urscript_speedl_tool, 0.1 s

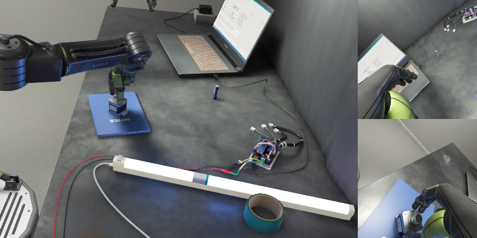R -113 576 934, 0 100 1, -35 -1 94, 40, tips 15 20 124, 24 74 125, 7 75 125, -10 41 59, -22 41 54. L -99 383 1156, 0 100 0, -100 0 -5, 96, tips 15 12 123, 21 -106 124, 4 -106 125, -13 -107 122, -28 -104 102. Camera 644, 6 56 82, 99 -11 0

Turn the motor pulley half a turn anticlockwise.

speedl(in_tool([0.000, 0.000, 0.000, 0.00, 0.00, 0.00]), a=5) # right
rq_move(134) # right
set_thumb([0.000, 0.000, 0.000]) # right
set_index([0.000, 0.000, 0.000]) # right
set_middle([0.000, 0.000, 0.000]) # right
set_ring([0.000, 0.000, 0.000]) # right
set_little([0.004, -0.009, 0.013]) # right
speedl(in_tool([0.000, 0.000, 0.000, 0.00, 0.00, 0.00]), a=5) # left
rq_move(0) # left
set_thumb([0.000, 0.000, 0.000]) # left
set_index([0.000, 0.000, 0.000]) # left
set_middle([0.000, 0.000, 0.000]) # left
set_ring([0.000, 0.000, 0.000]) # left
set_little([0.000, 0.000, 0.000]) # left
